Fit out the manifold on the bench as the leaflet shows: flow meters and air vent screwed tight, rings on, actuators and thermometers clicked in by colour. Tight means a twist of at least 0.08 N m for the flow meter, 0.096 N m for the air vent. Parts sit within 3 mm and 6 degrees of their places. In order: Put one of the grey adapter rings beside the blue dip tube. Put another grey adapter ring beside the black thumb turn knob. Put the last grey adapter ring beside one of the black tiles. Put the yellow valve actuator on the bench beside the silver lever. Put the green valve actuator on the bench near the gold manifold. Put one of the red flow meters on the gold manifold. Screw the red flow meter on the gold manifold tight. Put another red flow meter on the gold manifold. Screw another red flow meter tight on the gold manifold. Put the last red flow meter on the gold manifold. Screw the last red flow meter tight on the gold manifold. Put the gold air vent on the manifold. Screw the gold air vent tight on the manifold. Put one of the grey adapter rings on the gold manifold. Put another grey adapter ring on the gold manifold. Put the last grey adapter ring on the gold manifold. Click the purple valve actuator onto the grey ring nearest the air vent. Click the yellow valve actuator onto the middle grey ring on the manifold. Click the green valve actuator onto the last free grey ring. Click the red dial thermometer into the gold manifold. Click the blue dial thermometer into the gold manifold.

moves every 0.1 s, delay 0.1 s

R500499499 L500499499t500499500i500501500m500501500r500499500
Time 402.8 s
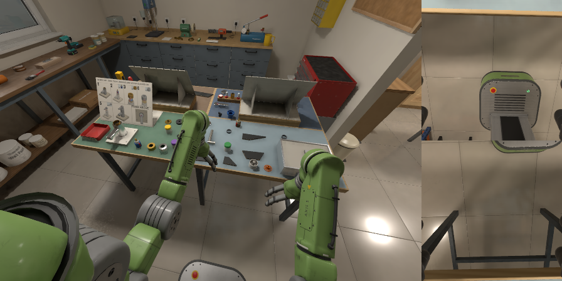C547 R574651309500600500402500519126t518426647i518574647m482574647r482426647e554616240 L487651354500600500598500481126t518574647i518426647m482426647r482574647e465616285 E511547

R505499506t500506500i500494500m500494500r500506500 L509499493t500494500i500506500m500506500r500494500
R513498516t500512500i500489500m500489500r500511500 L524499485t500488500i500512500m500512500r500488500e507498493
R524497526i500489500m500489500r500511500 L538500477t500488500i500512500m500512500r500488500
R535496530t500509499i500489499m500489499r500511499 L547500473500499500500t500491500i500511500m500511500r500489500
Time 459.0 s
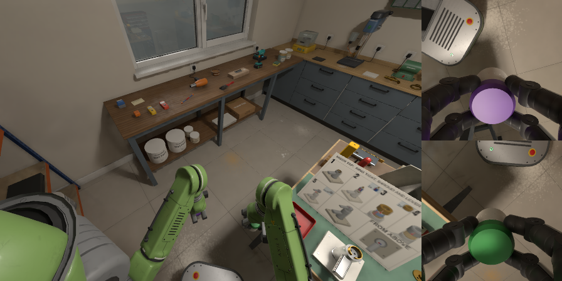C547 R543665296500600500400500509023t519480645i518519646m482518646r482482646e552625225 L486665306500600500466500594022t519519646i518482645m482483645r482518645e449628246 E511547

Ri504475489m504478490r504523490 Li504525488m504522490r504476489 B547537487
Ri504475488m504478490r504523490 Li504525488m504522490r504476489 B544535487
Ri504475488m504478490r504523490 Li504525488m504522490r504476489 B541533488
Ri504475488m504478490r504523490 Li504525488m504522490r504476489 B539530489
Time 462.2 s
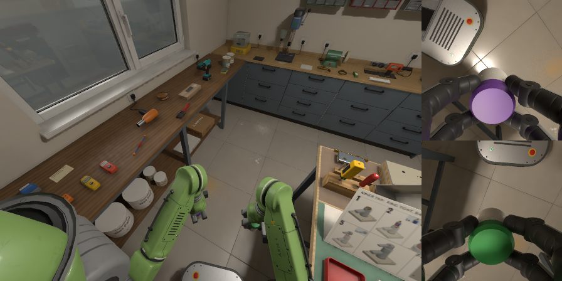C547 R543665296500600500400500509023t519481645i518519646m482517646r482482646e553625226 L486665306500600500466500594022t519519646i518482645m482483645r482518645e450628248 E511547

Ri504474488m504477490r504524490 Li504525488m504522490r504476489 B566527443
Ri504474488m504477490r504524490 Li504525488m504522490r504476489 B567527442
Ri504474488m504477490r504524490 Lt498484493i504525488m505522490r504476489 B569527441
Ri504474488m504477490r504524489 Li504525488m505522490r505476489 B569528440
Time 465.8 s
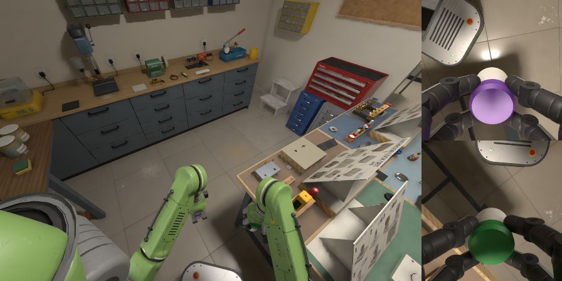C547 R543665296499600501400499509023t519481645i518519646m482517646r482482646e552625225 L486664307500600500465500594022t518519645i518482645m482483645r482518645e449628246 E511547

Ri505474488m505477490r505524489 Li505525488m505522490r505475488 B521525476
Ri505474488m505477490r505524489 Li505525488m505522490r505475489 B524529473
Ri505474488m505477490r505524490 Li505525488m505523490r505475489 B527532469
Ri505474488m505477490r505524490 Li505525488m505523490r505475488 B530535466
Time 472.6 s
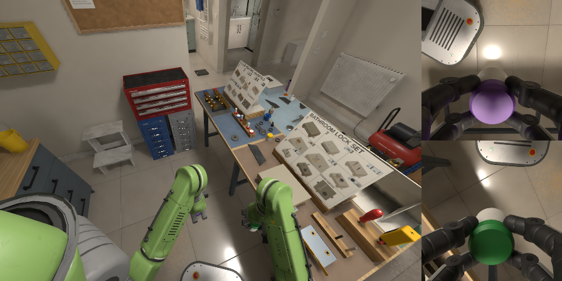C547 R543665296500600500400499509022t519481645i518519646m482517645r482482646e551625225 L486665307500600500465500594022t518519645i518482645m482483645r482518645e449628246 E511547

Ri506474488m506477490r506524489 Li505525488m505523490r505475488 B540544471
Ri506474488m506477490r506524489 Li505525488m505523490r505475488 B542546469
Ri506474488m506477490r506524489 Li505525488m505523490r505475488 B543548468
Ri506474488m506477490r506524489 Li505525488m505523490r505475488 B544550467
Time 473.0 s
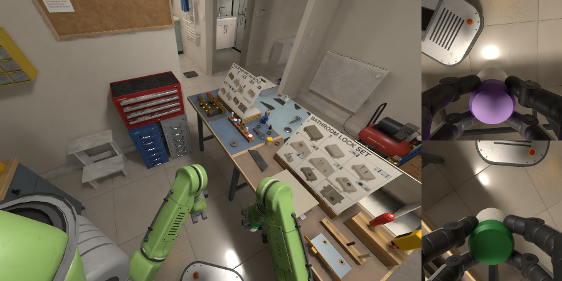C547 R543665296500600500400500509022t519481645i518519646m482517645r482482646e551625225 L486665307500600500465500594022t518519645i518482645m482483645r482518645e449628247 E511547

Ri506474488m506477490r506524489 Li505525488m505522490r505475488 B546552466
Ri506474488m506477490r506524489 Li505525488m505522490r505475488 B548553464
Ri506474488m506477490r506524489 Li505525488m505523490r505475488 B549554464
Ri506474488m506477490r506524489 Li505525488m505523490r505475488 B550555463
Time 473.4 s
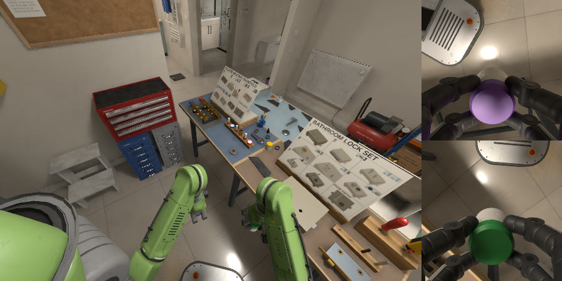C547 R543665296500600500400500509022t519481645i518519646m482517645r482482646e551625226 L486665307500600500466500594022t518519645i518482645m482483645r482518645e449628247 E511547

Ri506474488m506477490r506524489 Li505525488m505523490r505475488 B551556462
Ri506474488m506477490r506524489 Li505525488m505523490r505475488 B552557461
Ri506474488m506477490r506524489 Li505525488m505523490r505475488 B553558461
Ri506474488m506477490r506524489 Li505525488m505523490r505475488 B553559461
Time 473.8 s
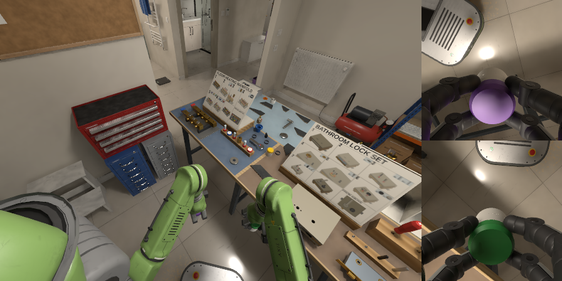C547 R543665296500600500400500509022t519481645i518519646m482517645r482482646e551625226 L486665306500600500466500594022t518519645i518482645m482483645r482518645e448628247 E511547

Ri506474488m506477490r506524489 Li505525488m505523490r505475488 B554559460
Ri506474488m506477490r506524489 Li505525488m505523490r505475488 B554559460
Ri506474488m506477490r506524489 Li505525488m505522490r505475488 B554560460
Ri506474488m506477490r506524489 Li505525488m505522490r505475488 B554560460
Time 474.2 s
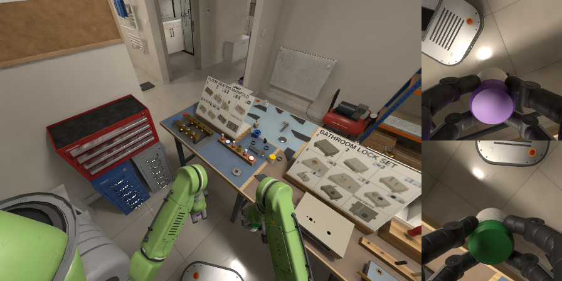C547 R543665296500600500400500509022t519481645i518519646m482517645r482482646e551625226 L486665306500600500466500594022t518519645i518482645m482483645r482518645e448628247 E511547

Ri506474488m506477490r506524489 Li505525488m505523490r505475488 B554559460
Ri506474488m506477490r506524489 Li505525488m505523490r505475489 B554559460
Ri506474488m506477490r506524489 Li505525488m505523490r505475489 B553559461
Ri506474488m506477490r506524489 Li505525488m505523490r505475488 B553558461
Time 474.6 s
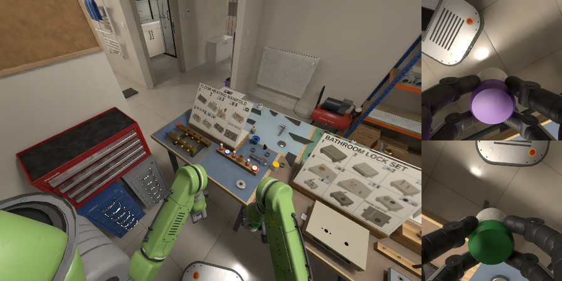C547 R543665296500600500400500509022t519481645i518519646m482517645r482482646e551625226 L486665306500600500466500594022t518519645i518482645m482483645r482518645e448628247 E511547

Ri506474488m506477490r506524489 Li505525488m505522490r505475488 B552557462
Ri506474488m506477490r506524489 Li505525488m505522490r505475488 B551556462
Ri506474488m507477490r506524489 Li505525488m505522490r505475488 B549555463
Ri506474488m507477490r507524489 Li505525488m505523490r505475489 B548553464
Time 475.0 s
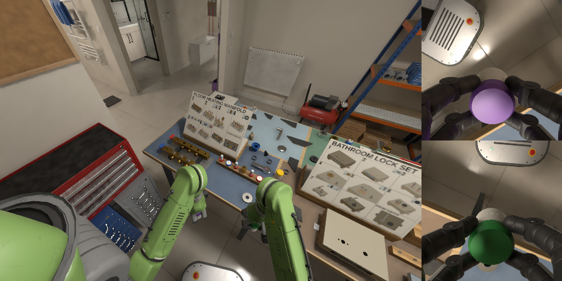C547 R543665296500600500400500509022t519481645i518519646m482517645r482482646e552625225 L486665306500600500466500594022t518519645i518482645m482483645r482518645e449628247 E511547

Ri506474488m507477490r507524489 Li505525488m505523490r505475489 B547552465
Ri506474488m507477490r507524489 Li505525488m505523490r505475489 B546551466
Ri506474488m507477490r507524489 Li505525488m505523490r505475488 B544549468
Ri506474488m507477490r507524489 Li505525488m505522490r505475488 B542547469
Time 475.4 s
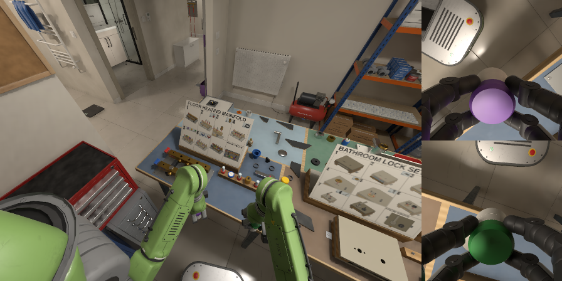C547 R543665296500600500400500509022t519481645i518519646m482517645r482482646e554625223 L486665306500600500466500594022t518519645i518482645m482483645r482518645e451628243 E511547

Ri506474488m507477490r507524489 Li505525488m505522490r505475488 B540545470
Ri507474488m507477490r507524489 Li505525488m505522490r505475488 B538543471
Ri507474488m507477490r507524489 Li505525488m505523490r505475489 B537541472
Ri507474488m507477490r507524489 Li505526488m505523490r505475489 B535539474
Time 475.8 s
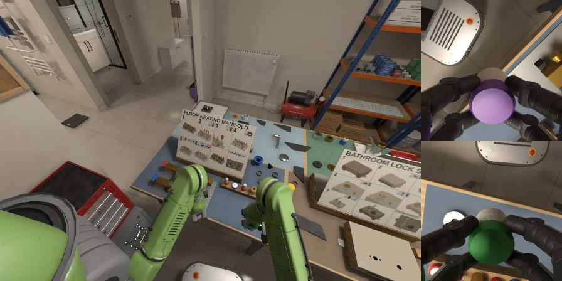C547 R543665296500600500400500509022t519481645i518519646m482517645r482482646e552625224 L486665306500600500466500594022t518519645i518482645m482483645r482518645e449627246 E511547

Ri507474488m507477490r507524489 Li505525488m505523490r505475489 B532537476
Ri507474488m507477490r507524489 Li505525488m505523490r505475488 B530534478
Ri507474488m507477490r507524489 Li505525488m505522490r505475488 B528531479
Ri507474488m507477490r507524489 Li505525488m505522490r505475488 B525529481
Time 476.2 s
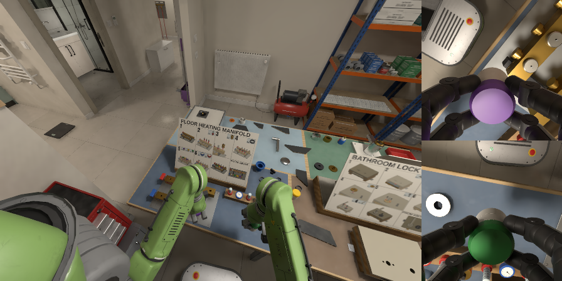C547 R543665296500600500400500509022t519481645i518519646m482517645r482482646e553625224 L487665306500600500466500594022t518519645i518482645m482483645r482518645e450627245 E511547

Ri507474488m507477490r507524489 Li505525488m505522490r505475488 B522526483
Ri507474488m507477490r507524489 Li505525488m505523490r505475489 B520523485
Ri507474488m507477490r507524489 Li505525488m505523490r505475489 B518520487
Ri507474488m507477490r507524489 Li505525488m505523490r505475488 B515517488
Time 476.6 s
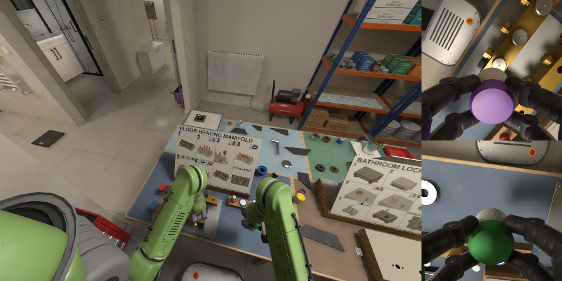C547 R543665296500600500400500509022t519481645i518519646m482517645r482482646e553625223 L486665306500600500466500594022t518519645i518482645m482483645r482518645e450627244 E511547

Ri507474488m507477490r507524489 Li505525488m505523490r505475488 B512514490
Ri507474488m507477490r507524489 Li505525488m505522490r505475488 B509511493
Ri507474488m507477490r507524489 Li505525488m505522490r505475488 B506508495
Ri507474488m507477490r507524489 Li505525488m505522490r505475488 B504505497
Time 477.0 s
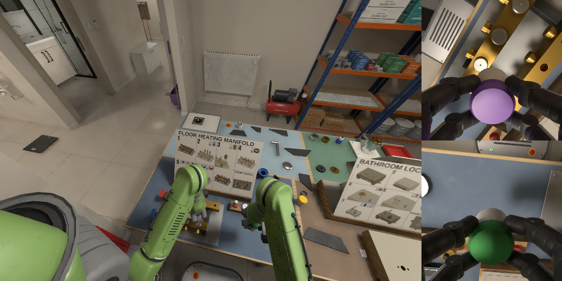C547 R543665295500600500400500509022t519481645i518519646m482517645r482482646e554625222 L486665306500600500465500594022t518519645i518482645m482483645r482518645e451627243 E511547

Ri507474488m507477490r507524489 Li505525488m505523490r505475488
Ri507474488m507477490r507524489 Li505525488m505523490r505475488
Ri507474488m507477490r507524489 Li505525488m505523490r505475488
Ri507474488m507477490r507524489 Li505525488m505523490r505475488
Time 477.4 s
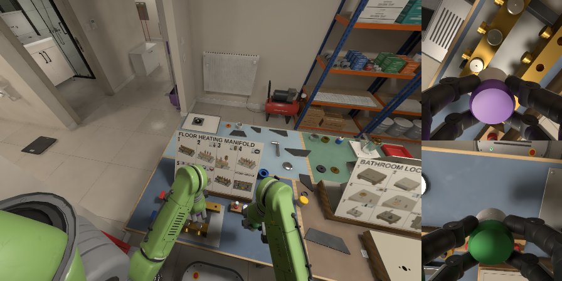C547 R543665296500600500400500509022t519481645i518519646m482517645r482482646e554625223 L486665306500600500466500594022t518519645i518482645m482483645r482518645e451628243 E511547

Ri507474488m507477490r507524489 Li505525488m505523490r505475488
Ri507474488m507477490r507524489 Li505525488m505523490r505475488
Ri507474488m507477490r507524489 Li505525488m505523490r505475488
Ri507474488m507477490r507524489 Li505525488m505523490r505475488
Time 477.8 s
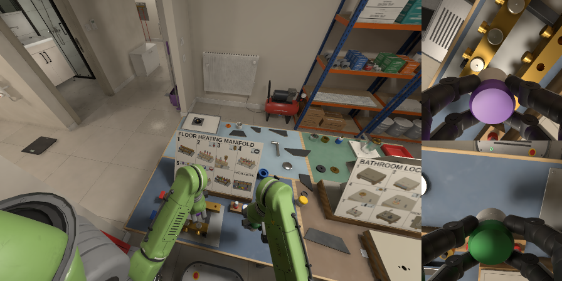C547 R543665296500600500400500509022t519481645i518519646m482517645r482482646e554625223 L486665306500600500465500594022t518519645i518482645m482483645r482518645e450628243 E511547

Ri507474488m507477490r507524489 Li505525488m505522490r505475488
Ri507474488m507477490r507524489 Li505525488m505522490r505475488
Ri507474488m507477490r507524489 Li505525488m505523490r505475488
Ri507474488m507477490r507524489 Li505525488m505523490r505475488 E489505
Ri507474488m507477490r507524489 Li505525488m505523490r505475488 E466515
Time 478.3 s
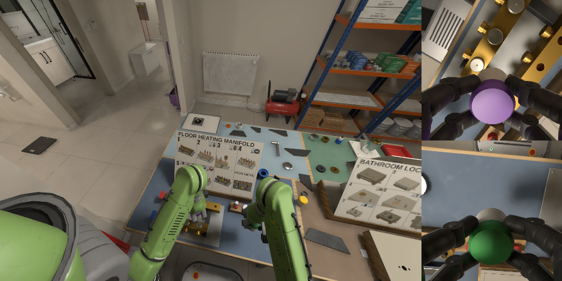C547 R542665296500600500400500508022t519481645i518519646m482517645r482482646e554625223 L486665306500600500465500594022t518519645i518482645m482483645r482518645e450627243 E511547

Ri507474488m507477490r507524489 Li505525488m505522490r505475488 E442526
Ri507474488m507477490r507524489 Li505525488m506522490r505475488 E432530
Ri507474488m507477490r507524489 Li505525488m506523490r505475488 E445524
Ri507474488m507477490r507524489 Li505525488m506523490r505475488
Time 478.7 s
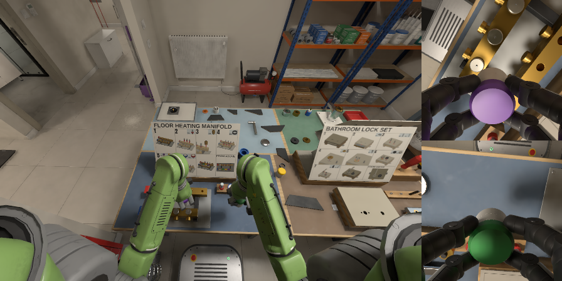C552 R528663304500600500401500487022t519481645i518519646m482517645r482482646e554623236 L470663303500600500446500584022t518519645i518482645m482483645r482518645e449626233 E499552

Ri507474488m507477490r507524489 Li505525488m506523490r505475488
Ri507474488m507477490r507524489 Li505525488m506522490r505475488
Ri507474488m507477490r507524489 Li505525488m506522490r505475488
Ri507474488m507477490r507524489 Li505525488m506523490r505475488
Ri507474488m507477490r507524489 Li505525488m506523490r505475488
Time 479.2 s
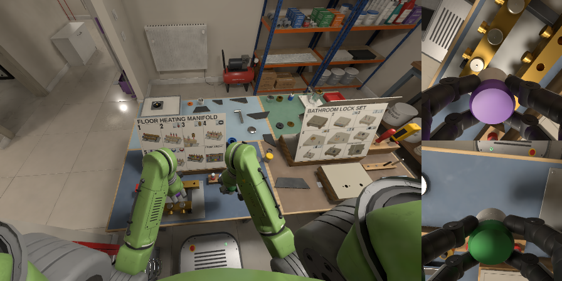C554 R522662307500600500402500479022t519481645i518519646m482517645r482482646e553623240 L465662300500600500440500580022t518519645i518482645m482483645r482518645e449625230 E494554

Ri507474488m507477490r507524489 Li505525488m506523490r505475488
R497509499500503500500i507474488m507477490r507524489 L498499509i505525488m506523490r505475488
R493523498500507500500i507474488m507477490r507524489 L495498523i505525488m506523490r506475488e505492520
R489538496500510500500i507474488m507477490r507524489e501514500 L491497538i505525488m506522490r506475488e507487531
R487547496500513500500i507474488m507477490r507524489 L487497547i505525488m506522490r506475488e507486539
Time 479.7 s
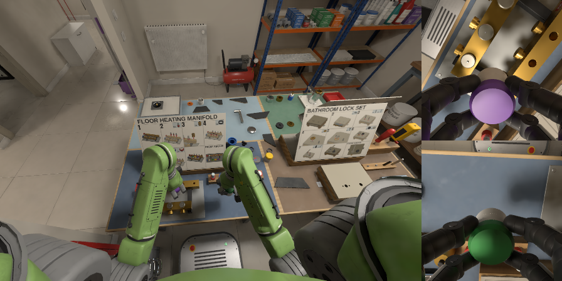C554 R519671306500600500401500487022t519481645i518519646m482517645r482482646e554627241 L463662309500600499440500580022t518519645i518482645m482483645r482518645e451622237 E494554

R486551496500515500500i507474488m507478490r507524489e503514498 L479497547i505525488m506523490r506475488e504489540
R486552496501515500500i507474488m507478490r507524489 L469497542i505525488m506523490r506475488
R488543496501511501500i507474488m507478490r507524489 L458495530i505525488m506523490r506475488
R493534496501506501500i507474488m507477490r507524489 L450497516i506525488m506523490r506475488
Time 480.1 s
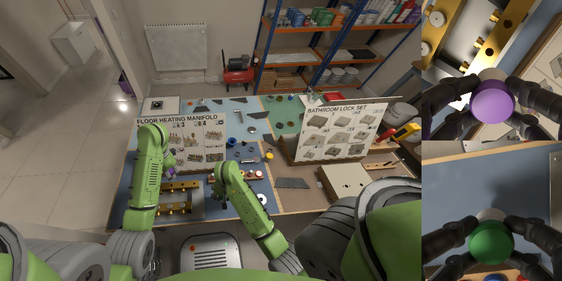C554 R514691304501600500400501507023t519481645i518519646m482517645r482482646e555633240 L451661325500600499440501580022t518519645i518482645m482483645r482518645e451618251 E494554

R497523497501503501500i507474488m507477490r507524489 L446497502i506525488m506523490r506475488
R499516497i507474488m507477490r507524489 L446498493i506525488m506523490r506475488
R500508499i507474488m507477490r507524489 L446498488i506525488m506523490r506475488
R501503499i507474488m507477490r507523489 L446498488i506525488m506522490r506475488
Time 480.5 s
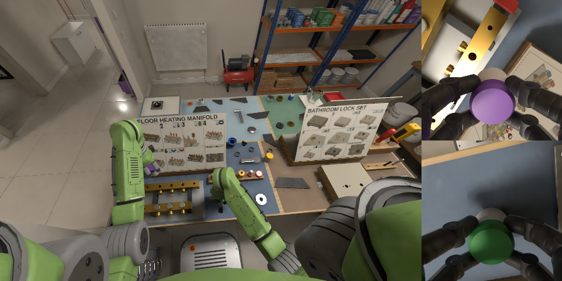C554 R513699304500600500400500509023t519481645i518519646m482517645r482482646e556636240 L429660325501600500440501580022t518519645i518482645m482483645r482518645e447617253 E494554

Ri507474488m507478490r507523490 L447499487i506525488m506522490r506475488
Ri507474488m507477490r507523490 L447499486i506525488m506523490r506475488
Rt498519492i507474488m507477490r507524490 L447499483i506525488m506523490r506475488
Ri507474488m507477490r507524490 L448498480i506525488m506523490r506475488
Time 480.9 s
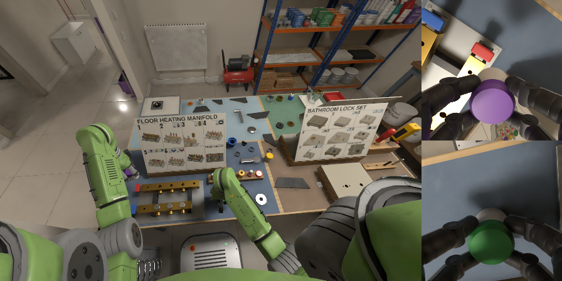C554 R513699304500600500400500509023t519481645i518519646m482517645r482482645e556636239 L407660319501600500440500580022t518519645i518482645m482483645r482518645e443615254 E494554

Ri507474488m507477490r507524490 L451499476i506525488m506523490r506475488
Ri507474488m507477490r507523490 L452498473i506525488m506523490r506475488
Rt498518492i507474488m507478490r507523490 L454499470i506525489m506523490r506475489
Ri507474488m507478490r507523490 L455499468i506525489m506523490r506475489
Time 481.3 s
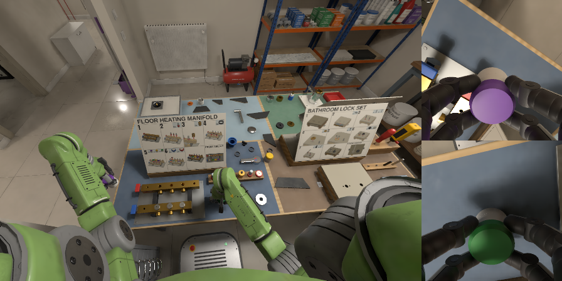C554 R513699304500600500400500509023t519481645i518519646m482517645r482482646e556636240 L387660309501600500440500580022t518519645i518482645m482483645r482518645e437614253 E494554

Ri507474488m507478490r507523490 L457499466i506525488m506523490r506475488
Ri507474488m507478490r507523490 L458499464i506525488m506522490r506475488
Ri507474488m507477490r507523489 L458499464i506525489m506522490r506475489
Ri507474488m507477490r507523489 L459499465i506525489m506522490r506475489
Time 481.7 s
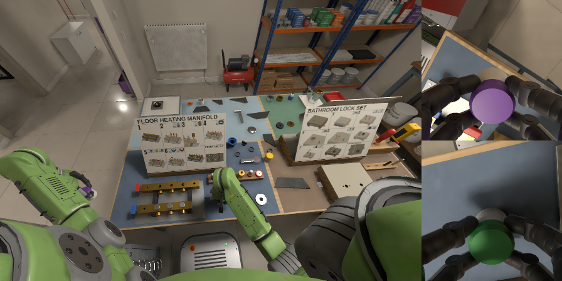C554 R513699304500600500400500509023t519481645i518519646m482517645r482482646e556636240 L369660294501600500440500580022t518519645i518482645m482483645r482518645e431612252 E494554

Ri507474488m507477490r507523490 L463499468i506525489m506523490r506475489
Rt498519492i507474488m507477490r507523490 L468499472i506525488m506523490r506475488
Ri507473488m507477490r507523490 L480499481i506525489m506522490r506475489
Ri507474488m507477490r507523490 L492498492i506525489m506522490r506475489
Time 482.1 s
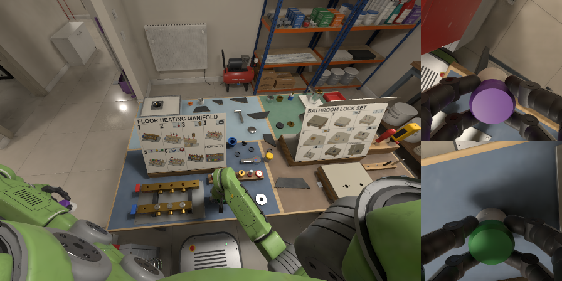C554 R514699304500600500400500509023t518481645i518519646m482517645r482482645e556636240 L356660283501600500440500580022t518519645i518482645m482483645r482518645e425611251 E494554

Ri507474488m507477490r507523490 Li506525489m506522490r506475489
Ri507474488m507478490r507523490 Li506525489m506522490r506475489
Rt498518492i507474488m507478490r507523490 Li506525489m506522490r506475489
Ri507474488m507478490r507523490 L501499499i506525489m506522490r506475489
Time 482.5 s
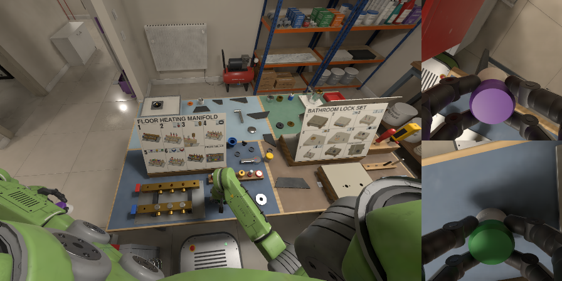C554 R513699304500600500400500509023t518481645i518519646m482517645r482482645e556636240 L356660283500600500440500580022t518519645i518482645m482483645r482518645e424611251 E494554

Ri507474488m507478490r507523490 Li506525489m506522490r506475489
R501500500i507473488m507477490r507523490 Li506525489m506522490r506475489
Rt498519492i507473488m507477490r507524490 Li506525489m506522490r506475489
Ri507473488m507477490r507524490 Li506525489m506522490r506475489
Ri507473488m507477490r507523490 Li506525489m506522490r506476489
Ri507474488m507477490r507523490 Li506525489m506522490r506476489
Rt499512495i503482493m503485494r503516494 Li506525489m506522490r506475489
Rt500503499i501496499m501496499r501504499 Li506525489m506522490r506475489
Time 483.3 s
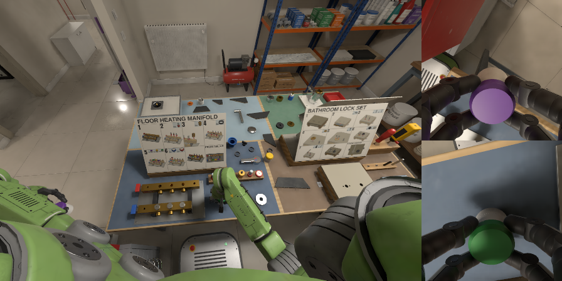C554 R514699305500600500400500509026t519479646i518521646m482519646r482481646e556636240 L356660283500600500440500580022t518519645i518482645m482483645r482518645e424611251 E494554

Rt500499500i500501500m500501500r500499500 Li506525489m506522490r506475489
Rt500499500i500501500m500501500r500499500 Li506525489m506522490r506475489
R501501499t499498500i500501500m500502500r500498500 Li506525489m506522490r506475489
Rt499498500i500502500m500502500r500498500 Li506525489m506522490r506475489
Rt499493500i500507500m500509500r500491500 Li506525489m506522490r506475489
Rt500490500i500509500m500512500r500488500 Li506525489m506522490r506475489
Rr500490500 Li506525489m506522490r506475489
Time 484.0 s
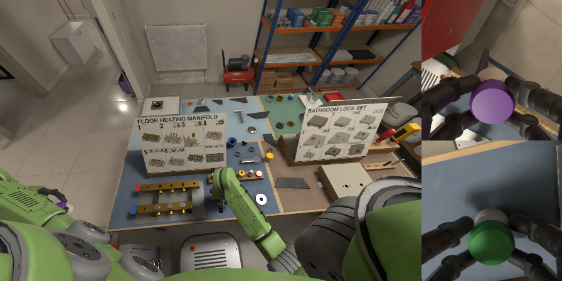C554 R514699304500600500400500509039t518472646i518527646m482526646r482474646e556636240 L356660283500600500440500580022t518519645i518482645m482483645r482518645e424611251 E494554

Rt500497501i500504501m500505501r500495501 Li506525489m506522490r506475489
R501495500t500501501r500500501 Li506525489m506522490r506475489
R502482500r500501500 Li506525489m506522490r506475489
R507470504500504500500m500499500 Li506525489m506522490r506475489
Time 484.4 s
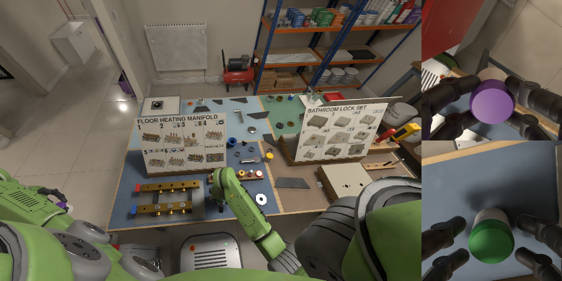C554 R514696305500600501400500509046t518469647i518531647m482531647r482469647e556635240 L356660283500600500440500580022t518519645i518482645m482483645r482518645e424611251 E494554

R518467512499516500500 Li506525489m506522490r506475489
R529470522499529500500 Li506525489m506522490r506475489
R538478530500539500500 Li506525489m506522490r506475489
R544485535500543500500 Li506525489m506522490r506475489
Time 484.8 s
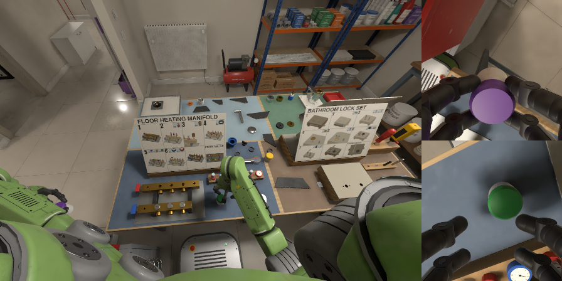C554 R524684313499600500410499543045t518470647i518531647m482531647r482470646e552633242 L356660283500600500440500580022t518519645i518482645m482483645r482518645e424611251 E494554

R546491536500545499500 Li506525489m506522490r506475489
R546494536500545499500 Li506525489m506522490r506475489
R545497535500545499500 Li506525489m506522490r506475489
R544499534500542499500 Li506525488m506522490r506475488
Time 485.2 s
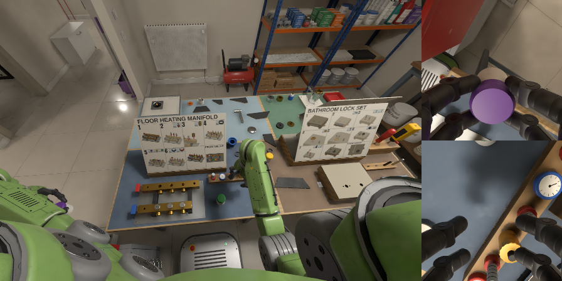C554 R541682328499600500453500588045t518470647i518531647m482531647r482470646e549634253 L356660283500600500440500580022t518519645i518482645m482483645r482518645e424611251 E494554

R537500528500536499500 Li506525488m506522490r506475488
R528500520501527499500 Li506525488m506522490r506475488
R515500510501515499500 Li506525488m506523490r506475488
Li506525488m506523490r506475488
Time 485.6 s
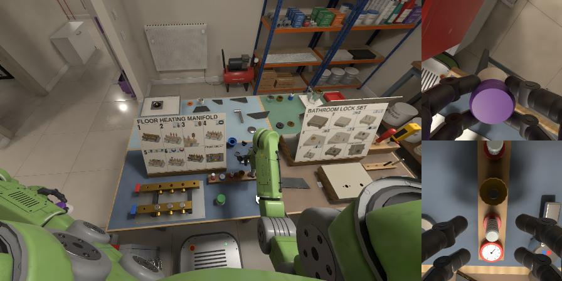C554 R552682336500600500490500599045t518470647i518531647m482531647r482470646e550635261 L356660283500600500440500580022t518519645i518482645m482483645r482518645e424611250 E494554

Li506525488m506523490r506475488
Li506525488m506523490r506475488
R502503499t500504500i500495500m500496500r500503500 Li506525488m506523490r506475488
R504513498t500510500i500490500m500490500r500509500 Li506525488m506523490r506475488
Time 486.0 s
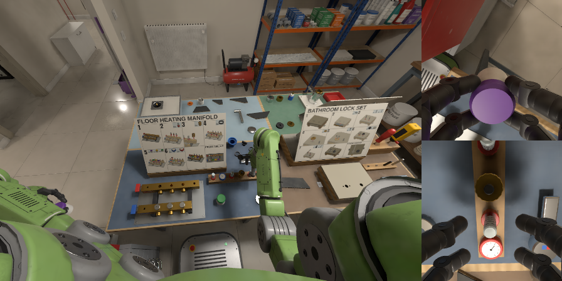C554 R553682337500600500490500600044t518470647i518530647m482530647r482470646e550635261 L356660283500600500440500580022t518519645i518482645m482483645r482518645e424611251 E494554

R505524498t500512500i500488500m500488500r500512500 Li506525488m506523490r506475488
R504531498t500505499i500492498m500492499r500507499 Li506525488m506523490r506475488
R502530499t500501500i500498500m500499500r500501500 Li506525488m506523490r506475488
R500523498t500502500i500497500m500497500r500503500 Li506525488m506523490r506475488
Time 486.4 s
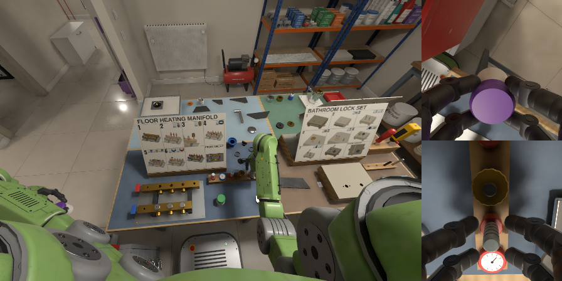C554 R554693336500600500490500600024t518480646i518520646m482520646r482479646e550638260 L356660283500600500440500580022t518519645i518482645m482483645r482518645e424611251 E494554

R500515499t500512496i500484494m500484494r500516495 Li506525488m506523490r506475488
Rt500501500i500499500m500499500r500500501 Li506525488m506523490r506475488
Rt500499501i500501501m500501501r500499501 Li506525488m506523490r506475488
Rt500495502i500507503r500494503 Li506525488m506523490r506475488
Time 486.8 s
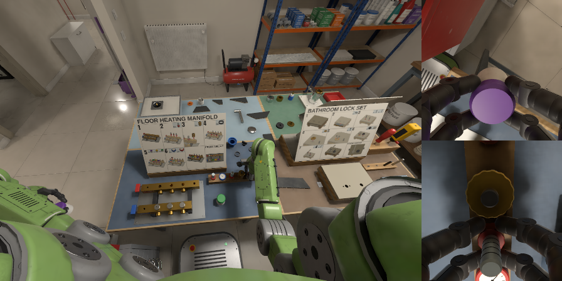C554 R554697336500600500490500600016t518483646i518515645m482515645r482484646e550639259 L356660283500600500440500580022t518519645i518482645m482483645r482518645e424611251 E494554

R501500499 Li506525488m506523490r506475488
Rt500504500i500497500m500497500r500504500 Li506525488m506523490r506475488
Rt500505500i500495500m500495500r500506500 Li506525488m506523490r506475488
Rm500495500 Li506525488m506523490r506475488
